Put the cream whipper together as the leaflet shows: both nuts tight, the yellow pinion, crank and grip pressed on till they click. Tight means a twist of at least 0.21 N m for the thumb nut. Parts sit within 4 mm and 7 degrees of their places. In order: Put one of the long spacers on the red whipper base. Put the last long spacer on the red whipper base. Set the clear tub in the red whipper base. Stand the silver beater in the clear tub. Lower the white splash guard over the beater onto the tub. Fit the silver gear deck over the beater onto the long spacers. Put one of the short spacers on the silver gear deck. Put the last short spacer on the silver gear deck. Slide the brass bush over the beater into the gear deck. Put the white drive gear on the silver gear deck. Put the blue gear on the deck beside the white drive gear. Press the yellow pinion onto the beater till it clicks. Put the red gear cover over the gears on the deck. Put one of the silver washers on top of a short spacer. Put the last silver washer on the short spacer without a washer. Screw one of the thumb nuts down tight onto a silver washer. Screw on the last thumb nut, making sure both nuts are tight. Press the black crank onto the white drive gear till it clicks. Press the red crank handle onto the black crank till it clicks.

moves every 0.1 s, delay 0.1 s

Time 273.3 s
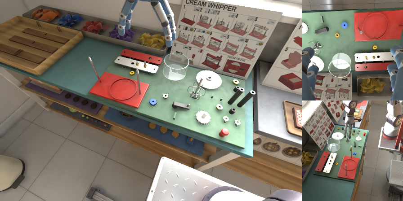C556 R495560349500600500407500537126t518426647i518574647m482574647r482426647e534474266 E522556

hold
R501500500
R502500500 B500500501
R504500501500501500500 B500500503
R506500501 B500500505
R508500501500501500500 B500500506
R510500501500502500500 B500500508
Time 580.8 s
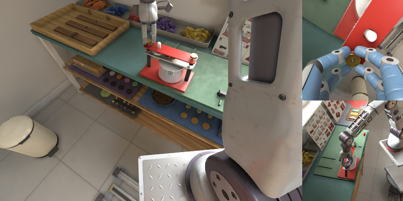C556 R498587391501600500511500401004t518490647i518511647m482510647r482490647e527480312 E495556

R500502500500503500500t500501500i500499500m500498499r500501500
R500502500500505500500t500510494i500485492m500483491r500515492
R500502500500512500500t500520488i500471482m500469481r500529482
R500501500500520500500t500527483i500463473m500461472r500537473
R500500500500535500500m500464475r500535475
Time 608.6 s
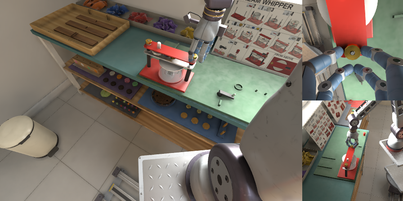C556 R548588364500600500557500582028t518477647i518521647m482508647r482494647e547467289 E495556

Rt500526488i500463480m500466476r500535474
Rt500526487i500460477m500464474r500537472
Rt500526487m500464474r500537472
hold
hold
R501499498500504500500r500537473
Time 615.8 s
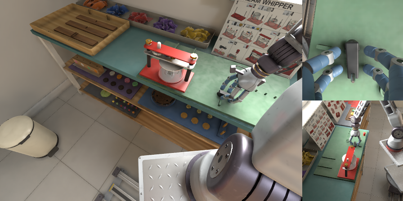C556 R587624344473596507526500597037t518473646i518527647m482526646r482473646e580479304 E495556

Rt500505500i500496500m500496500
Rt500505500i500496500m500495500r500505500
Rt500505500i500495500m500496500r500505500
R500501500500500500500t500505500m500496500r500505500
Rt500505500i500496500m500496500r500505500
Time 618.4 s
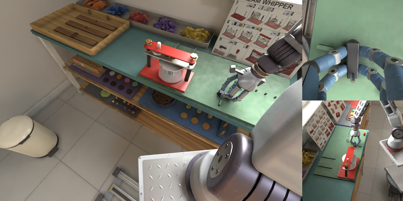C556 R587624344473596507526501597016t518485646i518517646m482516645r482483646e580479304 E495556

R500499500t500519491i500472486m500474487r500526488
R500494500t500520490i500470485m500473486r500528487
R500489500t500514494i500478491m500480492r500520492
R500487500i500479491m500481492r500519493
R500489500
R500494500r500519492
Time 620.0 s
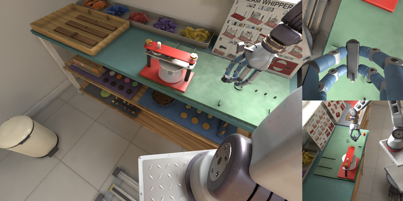C556 R581598347474597502505500600016t518485646i518517646m482516645r482483646e567470290 E495556

R470471517500470498500t500519491i500472486m500474487r500526488
R469477518501469498500t500521490i500470485m500473486r500527487
R469481517501469498500t500518492i500474488m500476489r500524490
R470484516501470498500t500516493i500477490m500479491r500521492
R470487516502470499500t500514494i500479491m500481492r500518493
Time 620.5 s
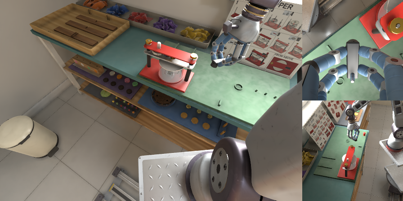C556 R565584355483598490450500587016t518485646i518517646m482515645r482483646e557467287 E495556

R469488516502469499500
R469490517502469498500r500519492
R469492517502470499500
R469493516502470499500t500516493i500477490m500479491r500520492
R470494515503469499500t500515494i500479491m500481492r500519493
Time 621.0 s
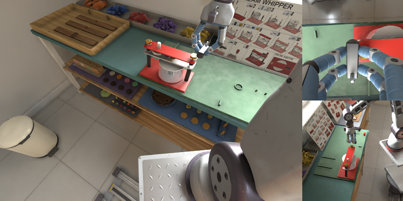C556 R549578364493599486411500545016t518485646i518517646m482515645r482483646e550468291 E495556

R470494515503469500500t500516493i500477490m500479491r500520492
R470494516503470501500t500518492i500475488m500477489r500523490
R470494516503470501500t500520491i500472486m500474487r500526488
R471494516503469500500t500521490i500471485m500473486r500528487
R470494516503469501500r500527487
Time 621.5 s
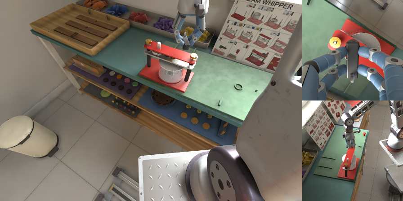C556 R532575373501599490401500488016t518485646i518517646m482515645r482483646e543470295 E495556

R469494515503470502500
R470494515503470502500
R470494515503469501500
R471495515502469502500
R471497516502470502500
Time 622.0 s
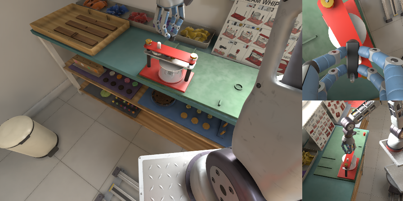C556 R516572381503600496424500435016t518485646i518516646m482515645r482483646e537472299 E495556

R473501515502472502500
R479510511501478502500
R487516507501486502500
R494516503501493501500t500518492i500474488m500476489r500523490
R498512500t500515494i500479492m500481492r500518493
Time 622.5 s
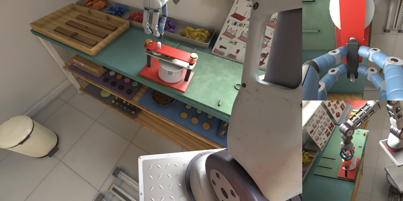C556 R505576387501600499456499410016t518485646i518516646m482515645r482483646e531476305 E495556

R500507500i500479491
hold
hold
R500504500500501500500t500517492i500475489m500477490r500522491
R500507500t500520490i500473486m500474487r500525488
R500507500i500472486r500526488
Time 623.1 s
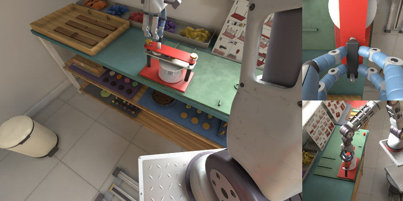C556 R505579387501600499456500410016t518484646i518517646m482515645r482483647e531476306 E495556

R500506500
R500505500
R500504500
hold
hold
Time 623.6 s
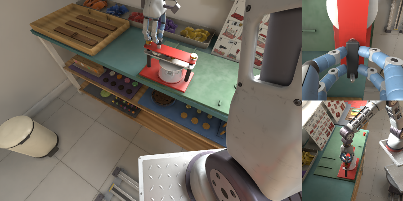C556 R505582387501600499456500410016t518485646i518517646m482515645r482483646e530477308 E495556

hold
R500504501
R500507501
R500508500
R500506499
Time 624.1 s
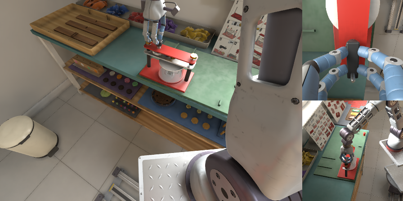C556 R505584387501600499456499410012t518486645i518515645m482515645r482485646e530478308 E495556

R500505500t500519491i500472486m500472485r500525488
Rt500522488i500468482m500468481r500529485
Rt500524487i500465479m500464478r500533482
Rt500526486i500463478m500462477r500534481
R501504500500500500500
R501502500m500462476
R500500500
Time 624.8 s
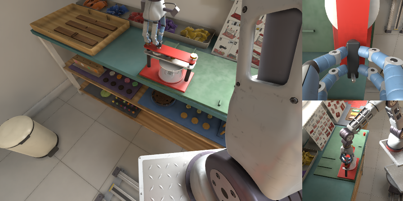C556 R504584387501600499456499410013t518486645i518515646m482516645r482485646e530478309 E495556

R500498500
R500497500t500523488i500466480m500465480r500531484
Rt500518492i500473486m500472486r500523490
Rm500471485
hold
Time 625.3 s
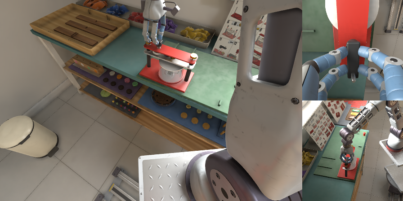C556 R504584387501600499456499410014t518486645i518516646m482516645r482485646e530478308 E495556

hold
hold
R500501500
R500503500
hold
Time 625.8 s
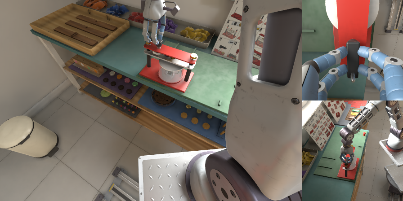C556 R504584387501600499456499410014t518485646i518516646m482516645r482484646e530478308 E495556

hold
Rt500516493i500478490m500477489r500520492
R500501500t500506498i500492497m500492497r500507498
Rt500500499i500499500m500501500r500501500
Rt500499500i500499500r500500499
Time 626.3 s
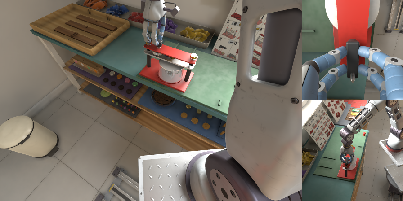C556 R504584387501600499456499410017t518484646i518517646m482516646r482483647e530478309 E495556

R500499500i500499500r500500499
R500495500t500499500i500500499m500500499r500499500
R500489501t500498500i500502500m500502500r500498500
R500484501t500493500i500506500m500507501r500493500
R500485500t500491500i500509500m500510501r500491500
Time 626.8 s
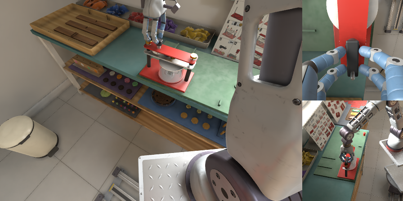C556 R504581387501600499456499410022t518481646i518519646m482519646r482481647e530477308 E495556

R500489500t500493500i500507500m500507501r500493500
R500495500t500497500r500497500
hold
R500500500
hold
R501499500
R502493499
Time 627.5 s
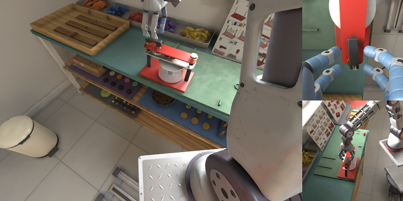C556 R504577387501600499456499410038t518473647i518527646m482527647r482473647e531476306 E495556

R506486496500501500500
R517484488500504500500
R529487480500507500500
R538496475500509500500
R542505472500510500500
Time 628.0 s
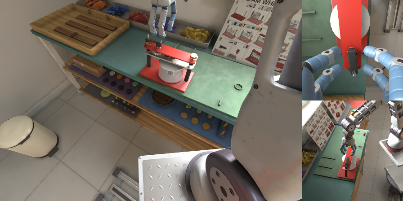C556 R514571381501600499449499414038t518473647i518527646m482527647r482473647e535472299 E495556

R543510471500510500500
R543512471500510500500
R543514472500510499500
R542514471500510499500
R542514471500510500500
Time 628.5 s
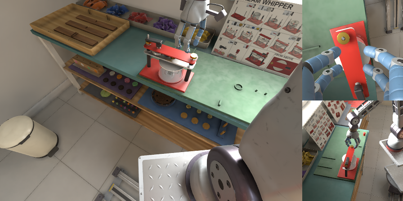C556 R537577366500600499434500425038t518473647i518527646m482527647r482473647e544467286 E495556

R542513472500510500500
R542514472500510499500
R542514472500509499500
R543514472500509499500
R543514472499510499500
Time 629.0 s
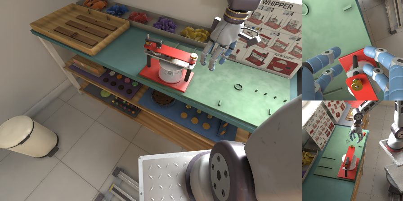C556 R561585350500600500421500439038t518473647i518527646m482527647r482473647e550464277 E495556

R542514471499510500500
R543515471500510500500
R543514471500510499500
R543514471500510499500
R543514472500510499500
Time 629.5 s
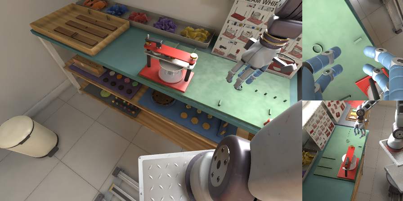C556 R584593334499600500411499455038t518473647i518527646m482527647r482473647e555464274 E495556

R543514472500510499500
R543514472500510499500
R542515472499510499500
R540517473499509499500
R537519475499508499500
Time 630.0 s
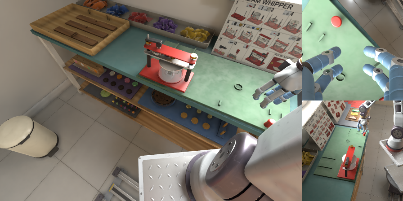C556 R607601319499600500404499473038t518473647i518527646m482527647r482473647e564465275 E495556

R528522482500506499500
R517524490500504499500
R507520496
R502513499
R500506500
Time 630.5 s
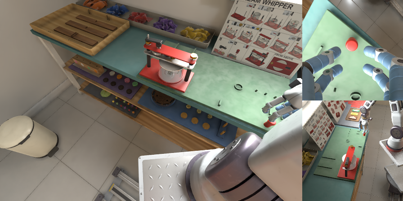C556 R617612312499600500402499480038t518473647i518527646m482527647r482473647e577469280 E495556

hold
hold
hold
R500508501
R501516501
R501521501
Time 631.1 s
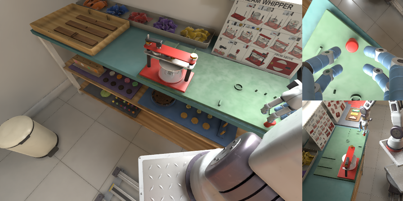C556 R617614312500600500402500480038t518473647i518527646m482527647r482473647e579470282 E495556

R500521500
R500518500
R500511499
R500505500
hold
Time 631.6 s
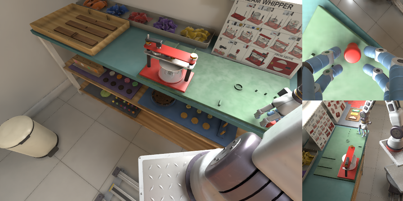C556 R618623312500600500402500480038t518473647i518527646m482527647r482473647e587475287 E495556

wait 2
Rt500503500i500497500m500496500r500504500
Rt500505500i500496500m500495500r500506500
Rt500505500i500496500m500495500
Rt500505500i500496500m500495500r500506500
Rt500505500i500496500m500495500r500506500
